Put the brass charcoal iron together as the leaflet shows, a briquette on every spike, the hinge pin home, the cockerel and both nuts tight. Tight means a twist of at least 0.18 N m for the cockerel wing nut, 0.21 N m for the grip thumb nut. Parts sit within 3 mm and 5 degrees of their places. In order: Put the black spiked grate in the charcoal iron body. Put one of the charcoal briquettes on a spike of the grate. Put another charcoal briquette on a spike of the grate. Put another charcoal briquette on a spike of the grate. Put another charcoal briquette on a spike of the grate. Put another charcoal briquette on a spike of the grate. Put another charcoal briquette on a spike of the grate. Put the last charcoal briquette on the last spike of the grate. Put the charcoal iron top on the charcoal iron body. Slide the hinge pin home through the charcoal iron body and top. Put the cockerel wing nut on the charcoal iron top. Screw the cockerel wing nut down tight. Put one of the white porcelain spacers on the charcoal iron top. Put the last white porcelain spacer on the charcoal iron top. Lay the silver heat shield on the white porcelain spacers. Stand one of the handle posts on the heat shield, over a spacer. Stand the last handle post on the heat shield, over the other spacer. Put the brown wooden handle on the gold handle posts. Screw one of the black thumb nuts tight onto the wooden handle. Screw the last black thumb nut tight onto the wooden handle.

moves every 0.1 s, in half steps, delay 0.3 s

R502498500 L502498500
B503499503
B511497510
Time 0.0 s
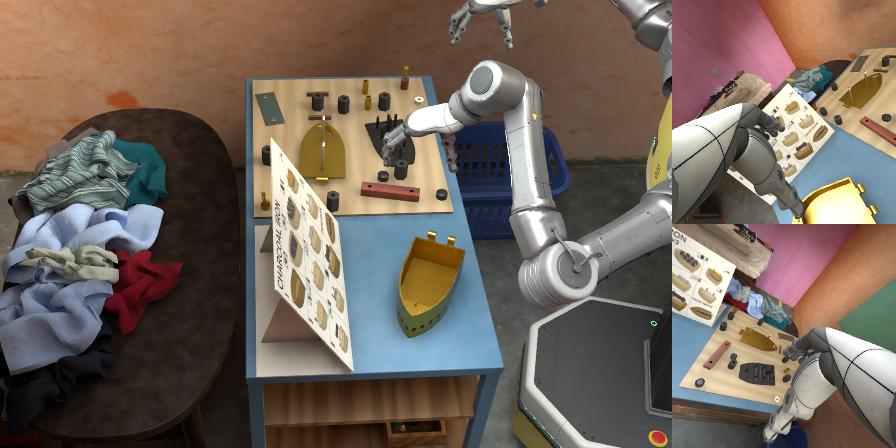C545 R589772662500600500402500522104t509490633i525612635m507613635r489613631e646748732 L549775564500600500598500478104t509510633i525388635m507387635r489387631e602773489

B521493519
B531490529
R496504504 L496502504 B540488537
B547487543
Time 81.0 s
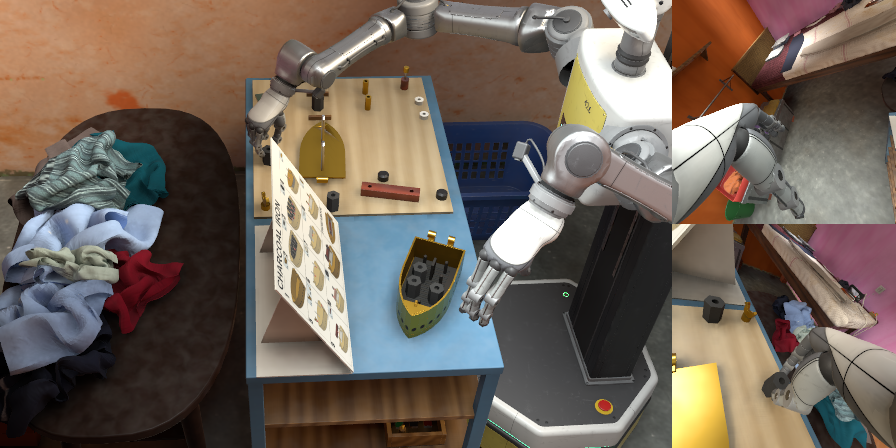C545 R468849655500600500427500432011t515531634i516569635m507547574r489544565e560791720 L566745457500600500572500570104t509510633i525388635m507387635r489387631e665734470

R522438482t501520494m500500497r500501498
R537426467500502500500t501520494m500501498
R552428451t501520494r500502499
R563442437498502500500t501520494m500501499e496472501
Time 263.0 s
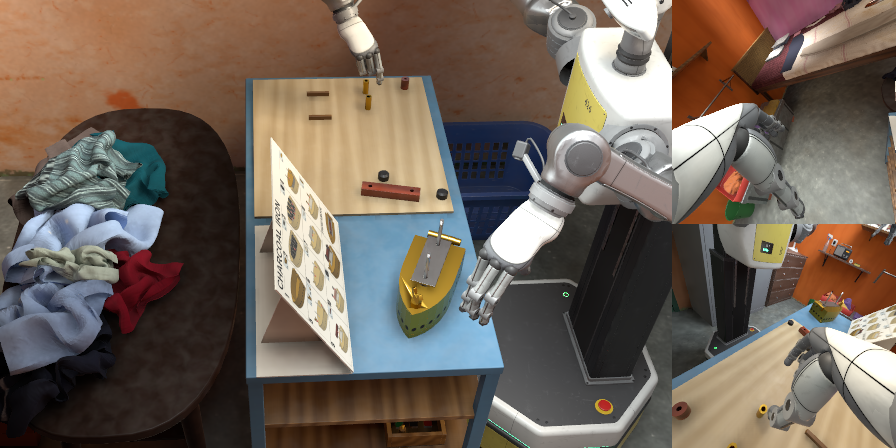C545 R532828709523597510538500407045t512509632i516592633m507547580r489544571e587757750 L566745458500600500572500570104t509510633i525388635m507387635r489387631e665734470

R502516500502500502500
hold
hold
hold
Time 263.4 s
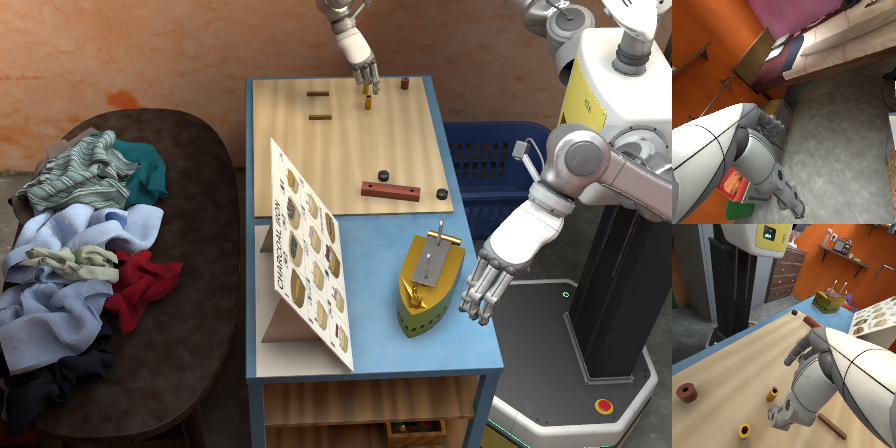C545 R531838712523597510537501407045t512509632i516592633m507547580r489544571e586762751 L566745458500600500572500570104t509510633i525388635m507387635r489387631e665734470

Ri500502500
Rt499495502i500507502
Rt498488502i500511502
Rt497486501i500514501
Rt498487499i500511499
Rt499493499i501506499
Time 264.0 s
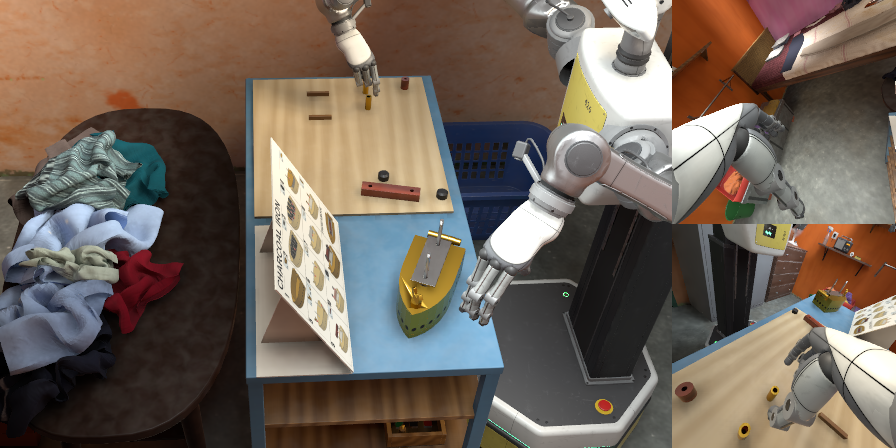C545 R531838712523597511537502407048t512507633i516596634m507547580r489544571e586763751 L566744458500600500572500570104t509510633i525388635m507387635r489387631e665734470

hold
Ri500503499
Rt500502501i499500500
R502500498500502500500t501506501i500496501
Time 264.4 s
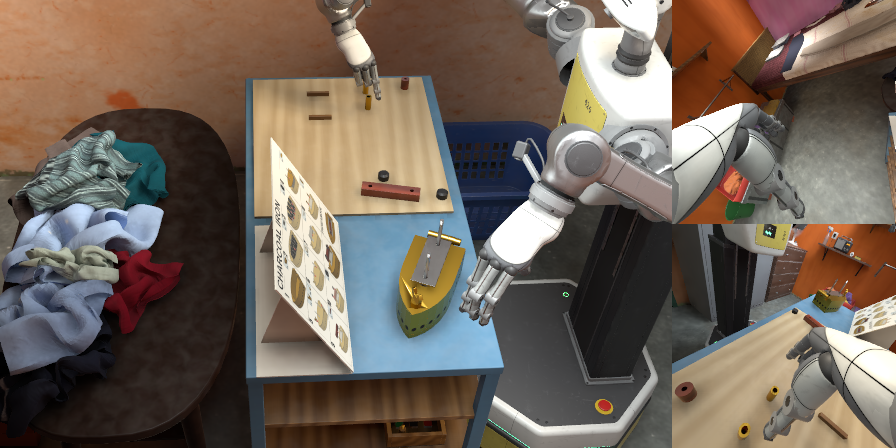C545 R531838712523597511537502407072t509490633i516609635m507547580r489544571e586763751 L566745458500600500572500570104t509510633i525388635m507387635r489387631e665734470

R501500496500502498500t501509501i500493501
R501504496t501510500i500491500
R500508498i500491499
R502514500i500491499
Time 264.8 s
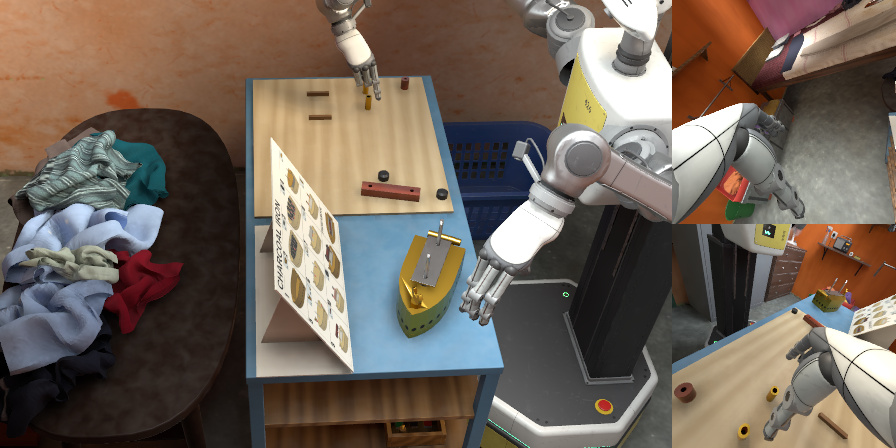C545 R531838712523597511536502407068t509493634i516607636m507547580r489544571e586763751 L566745458500600500572500570104t509510633i525388635m507387635r489387631e665734470

R504520501t501502499i500490500
R502522500t501506500i500490500
R502522500t502509500i500490500
R502524500t502510500i500490500
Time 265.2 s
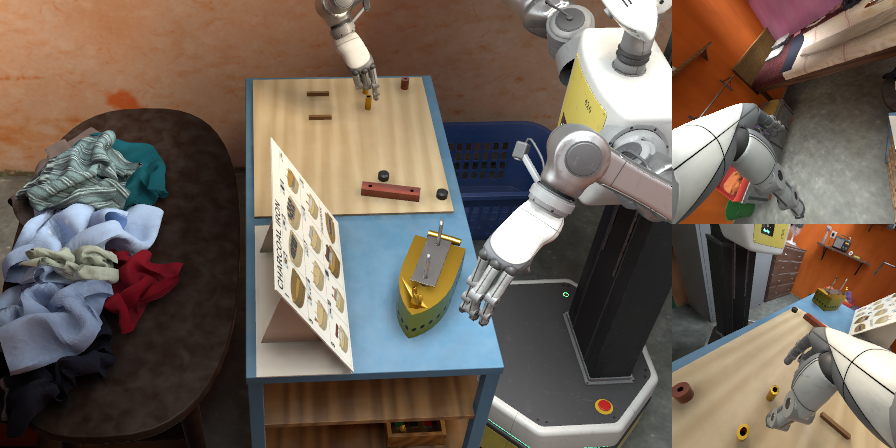C545 R531841712524596511536502407052t511502634i516594635m507547580r489544571e585764750 L566745458500600500572500570104t509510633i525388635m507387635r489387631e665734470

R502524500t502511500i500489500
R502522500t502510500i500490500
R502518500t501508500i500495500
R502514500t501508500i500497500
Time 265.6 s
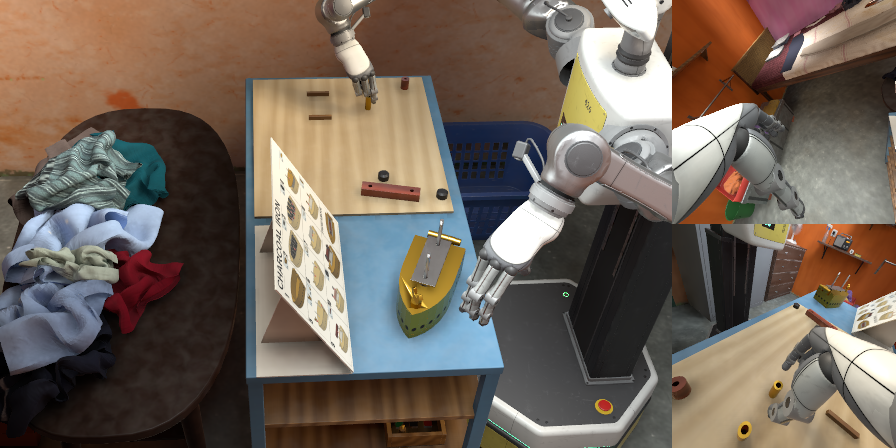C545 R531846712524596511536501407035t512513634i516581635m507547580r489544571e584766750 L566745458500600500572500570104t509510633i525388635m507387635r489387631e665734470

R502508500t502508500
Rt500504499i501492498m500500499r500500499
R502500500t500499500i500499500m500500501r500499500
Rt500501500m500500501
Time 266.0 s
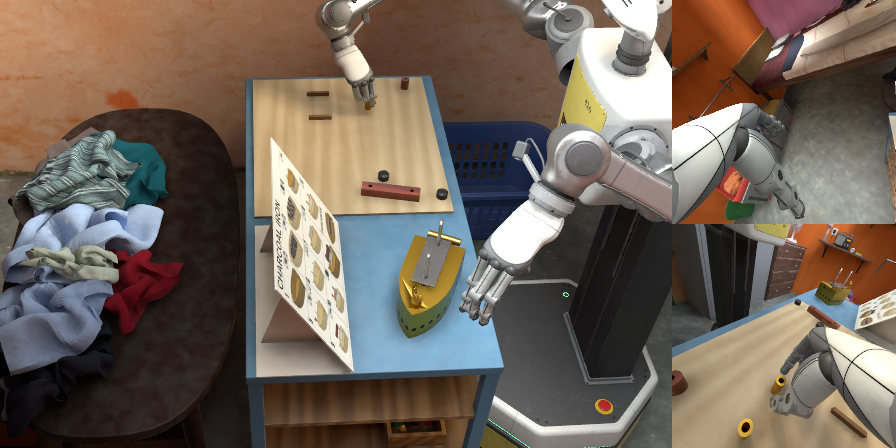C545 R531850711524596511536502407020t514524634i517574635m507547580r489544571e583769749 L566744458500600500572500570104t509510633i525388635m507387635r489387631e665734470

Rt500505500i500498500m499500500r499500500
Rt500499500i500501500m499500500r500501500
Rt500501500i499498500m500501500
Rt500503501i499497501m501500500
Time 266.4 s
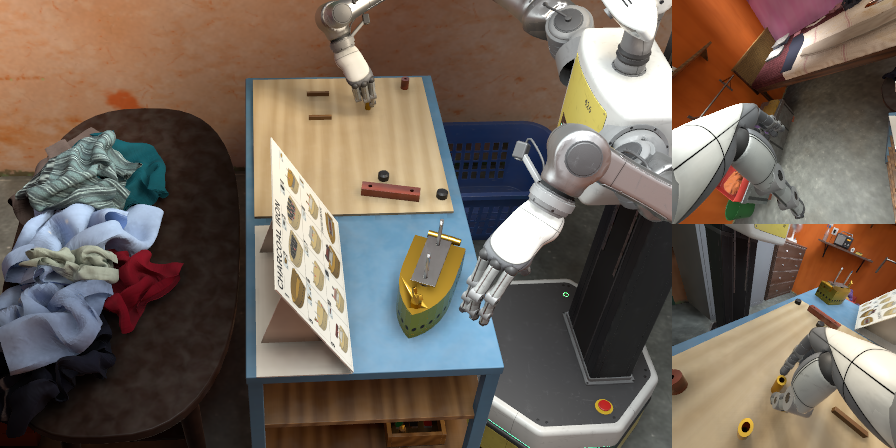C545 R531850711524596511536502407017t515527634i517572635m507547580r489543571e583769749 L566744458500600500572500570104t509510633i525388635m507387635r489387631e665734470

hold
Rt501505500i501495500
Rt501506500i501493500
Rt501506500i501493500
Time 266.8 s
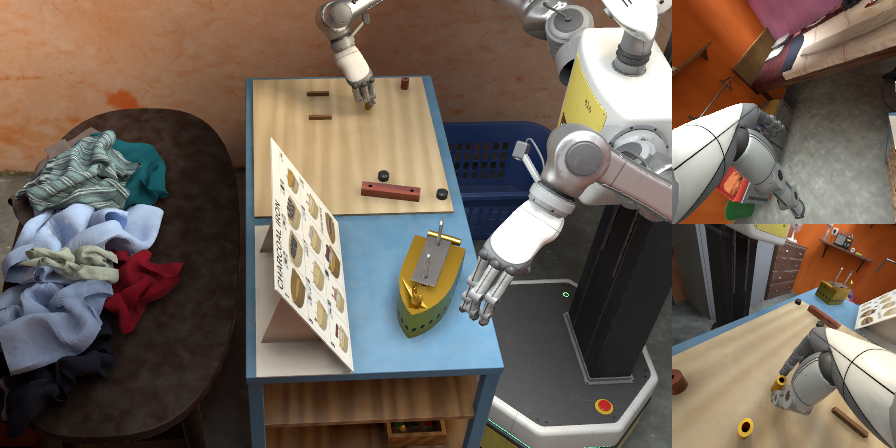C545 R531850711524597511536502407012t515530634i516569636m507547580r489544571e583769749 L566745458500600500572500570104t509510633i525388635m507387635r489387631e665734470

Rt501505500i501494500
Rt501504499i501494498
R502498500t501511496i502487495m500500498r500500498
Rt502519493i503481492m500500496r500500497e493494495
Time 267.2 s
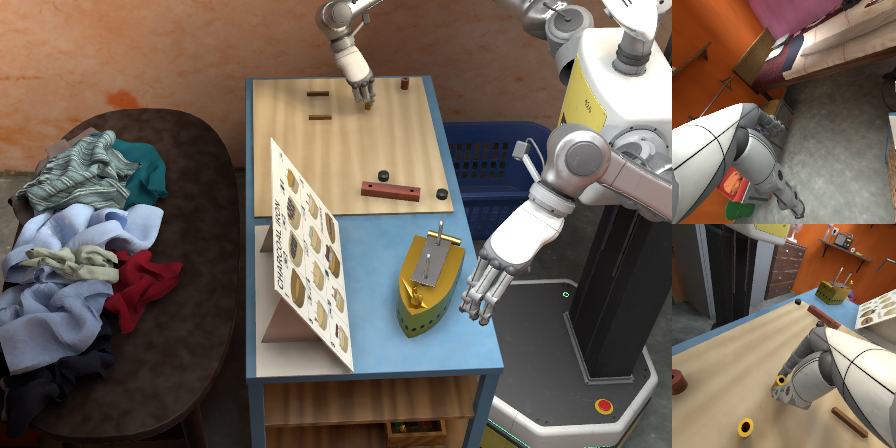C545 R531850711524597511536502407004t516535635i517563637m507547580r489544571e583769749 L566745458500600500572500570104t509510633i525388635m507387635r489387631e665734470

Rt502521492i503480491r500500497
Rt502521493m500500497r500500497
Rt502521493i504480492m500500497r500500497
Rt502521493m500500497r500500497
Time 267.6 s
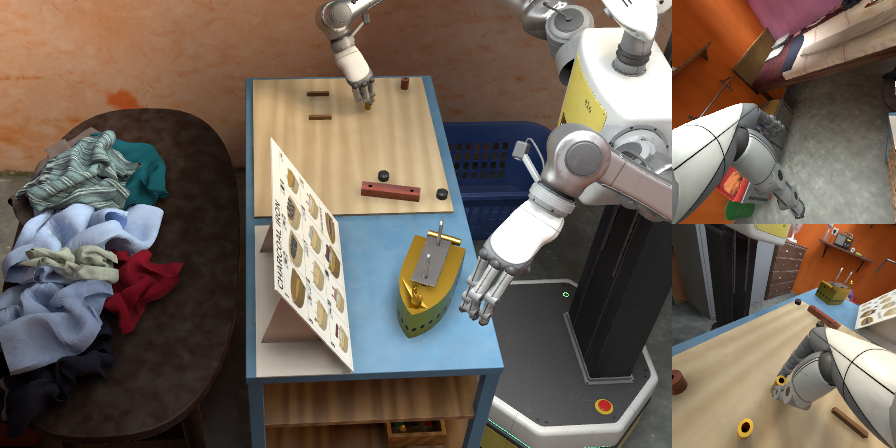C545 R531850711524596511536502407002t516536634i517561636m507547577r489544569e583768749 L566744458500600500572500570104t509510633i525388635m507387635r489387631e665734470

Rt502521493m500500497r500500497
Rt502520493i501479491m500500497r500501497
R502492500t502520493m500500497r500501497
R502480500t502520493m500500497
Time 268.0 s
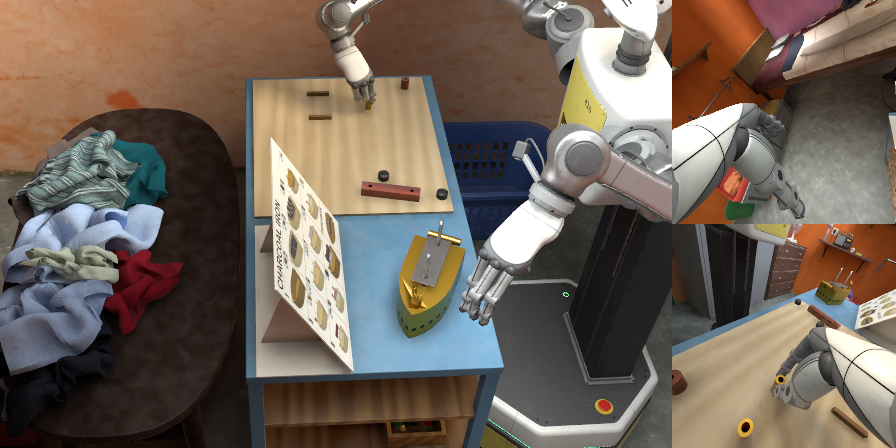C545 R531850711524597511536502407001t516537634i521561636m507547573r489544565e583768749 L566744458500600500572500570104t509510633i525388635m507387635r489387631e665734470

R502470500t503520493m500501497r500501498
R502466502
R503458496
R504448491
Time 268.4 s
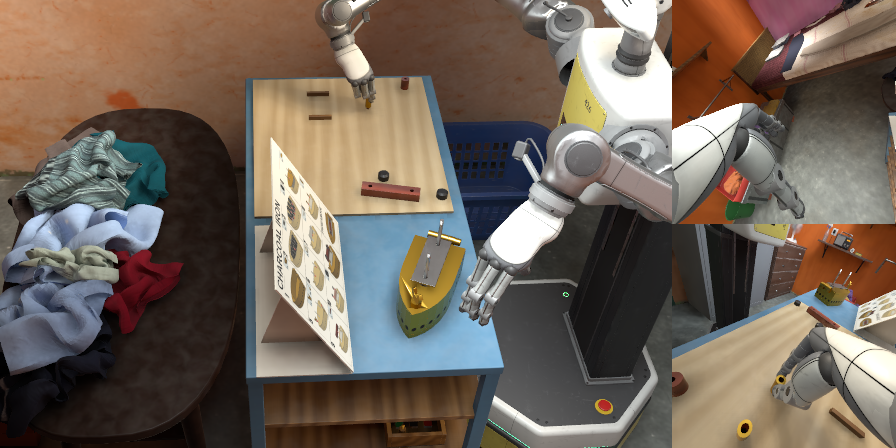C545 R531848711524597511536502407002t516537634i519562636m507547569r489545562e583767749 L566744458500600500572500570104t509510633i525388635m507387635r489387631e665734470

R507438477
R512430462500498500500
R515426442500496500500e499468494
R518424428500496500500e492466488
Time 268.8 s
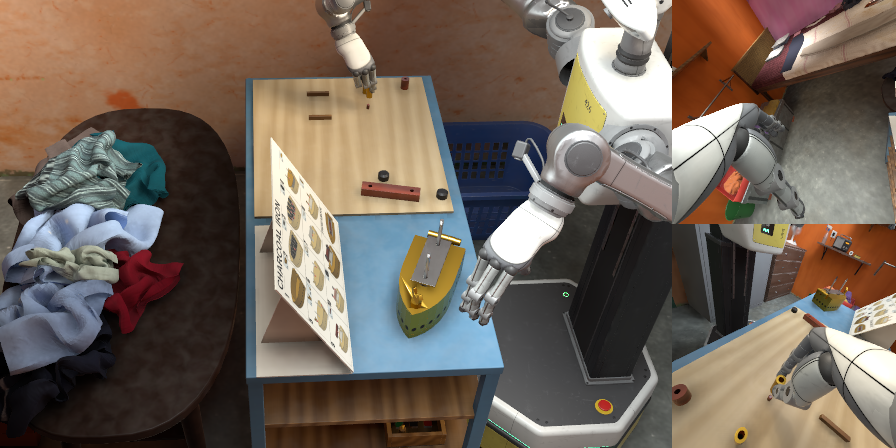C545 R531838710524597511536502407002t516537634i519562636m507548568r489546561e585763750 L566744458500600500572500570104t509510633i525388635m507387635r489387631e665734470

R520424418498496498500e491470486
R521426414498496498500e483470480
R523434413498496500500
R524446411498496500500
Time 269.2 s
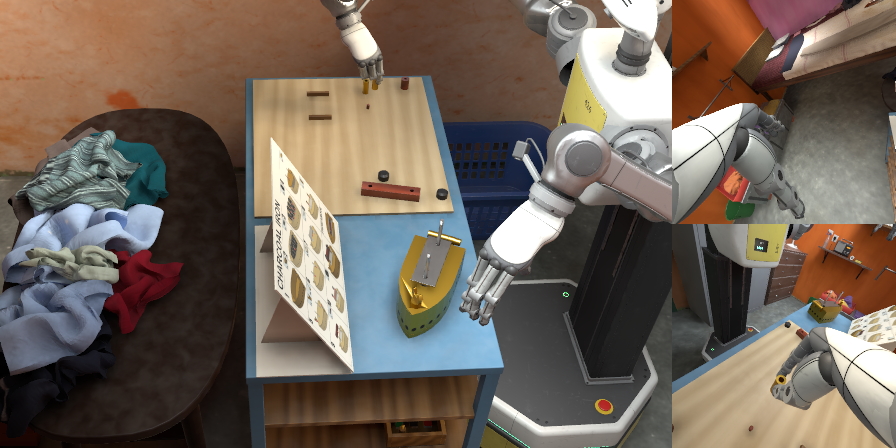C545 R534823697523597512538502408002t516537634i519562636m507548568r489546561e586757750 L566745458500600500572500570104t509510633i525388635m507387635r489387631e665734470

R524460411498494500500
R521474412
R522486410498496500500e462494464
R521494412498494500500e459496459
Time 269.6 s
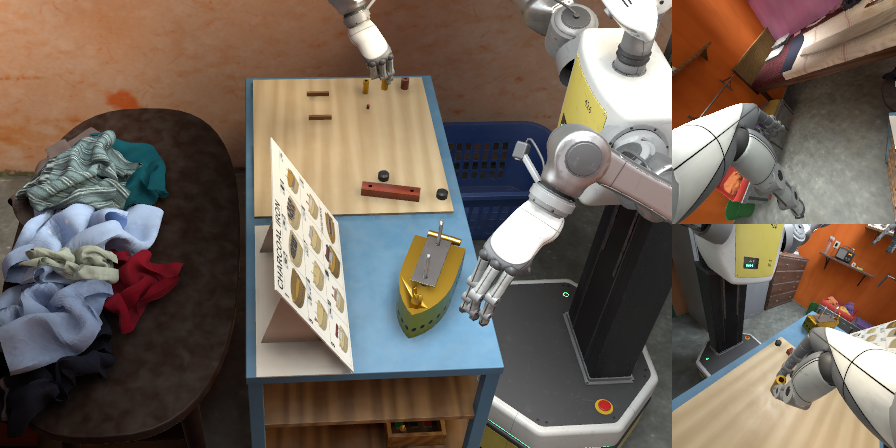C545 R539810679523597512541502409002t516537634i519562636m507548568r489546561e583751746 L566745458500600500572500570104t509510633i525388635m507387635r489387631e665734470

R523498413500494500500e459498457
R523500413498496500500e460500455
R521500412498496500500e459500451
R521498412498496500500e457500447
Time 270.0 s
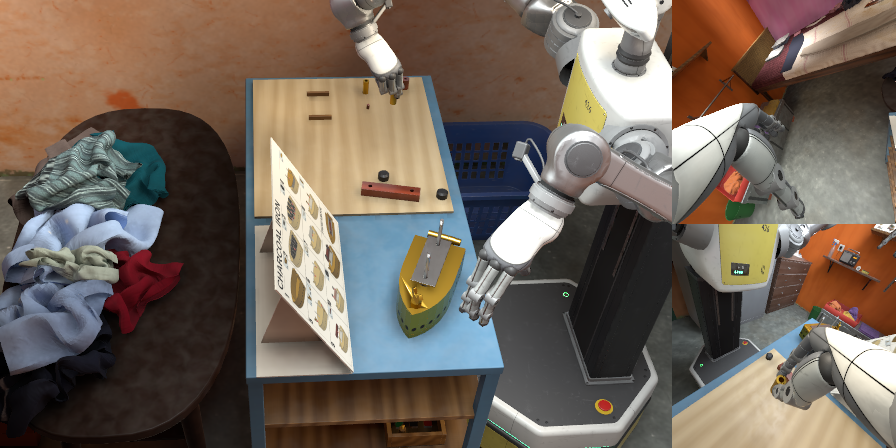C545 R543808660522597514545502411002t516537634i519562636m507548568r489546561e575749739 L566745457500600500572500570104t509510633i525388635m507387635r489387631e665734470

R523498413498496500500e460500445
R523498413498496502500e461500441
R523500413498496502500e461500437
R521500412498496502500t505520493r500501500
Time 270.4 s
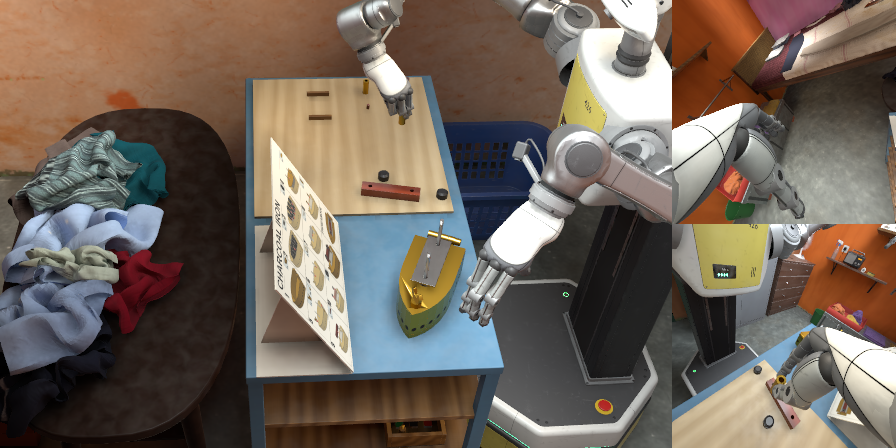C545 R547808641523596515548502412002t516537634i519562636m507548568r489546561e567749729 L566745457500600500572500570104t509510633i525388635m507387635r489387631e665734470

R521498412498494500500t505520493
R523498413498494500500t505520493
R523498415t506520493e471498427
R521500414498496502500t506520493e475494422
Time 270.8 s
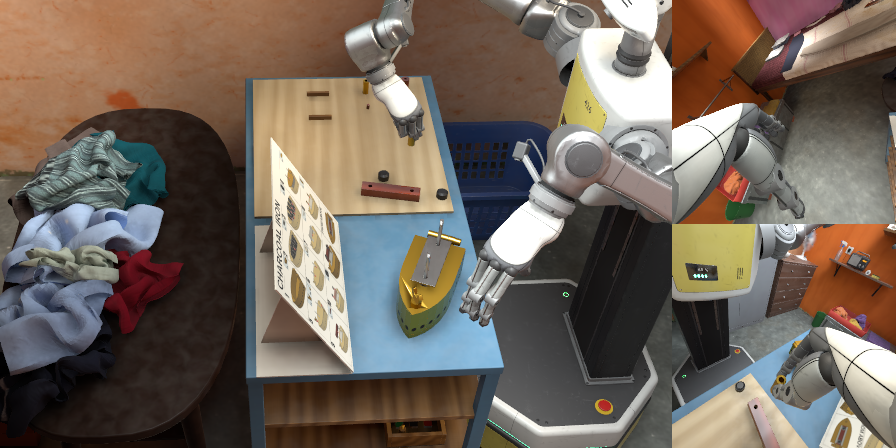C545 R551808622522596515551502414002t516537634i519562636m507548568r489546561e559748716 L566745457500600500572500570104t509510633i525388635m507387635r489387631e665734470

R521498412498496502500t506520493
R521498412498496502500t506520493
R523498413498496502500t506520493e484502417
R523500413500496500500t506520493e487504412
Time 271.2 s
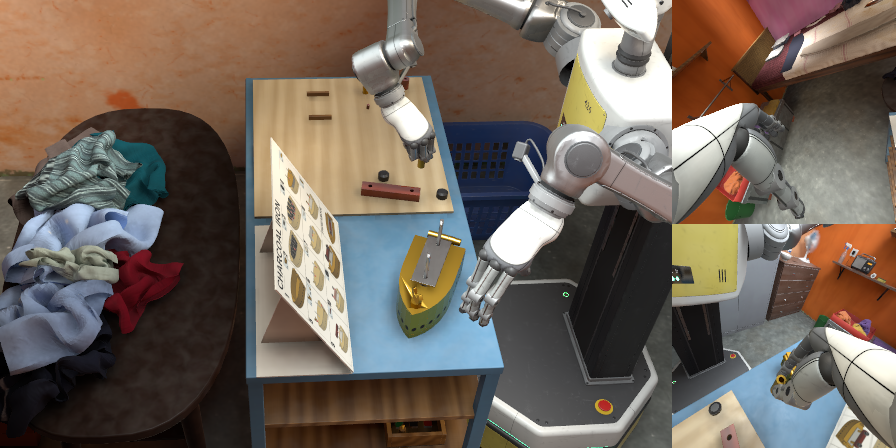C545 R556808603521596516555502416002t516537634i519562636m507548568r489547561e553748700 L566745457500600500572500570104t509510633i525388635m507387635r489387631e665734470

R521498414500496500500t506520493e491504411
R520498416498496502500t506520493e495506413
R519498426498496502500t506520493e499504422
R516498440498496502500t507520493e501506433
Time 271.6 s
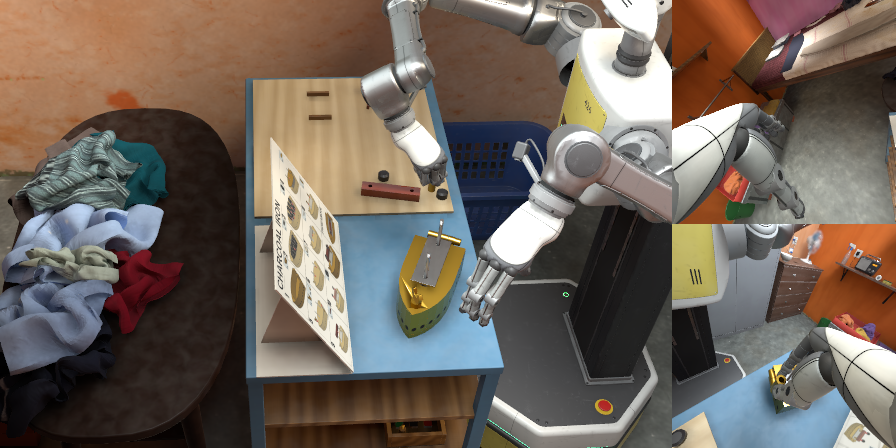C545 R560808585521596517557502418002t516537634i519562636m507548568r489547561e549748682 L566745457500600500572500570104t509510633i525388635m507387635r489387631e665734470

R512498458t507520493i502480492e501506451
R507498473t507520493e502506470
R505498487t507520493e501504482
Rt507520493i502479491e500506492
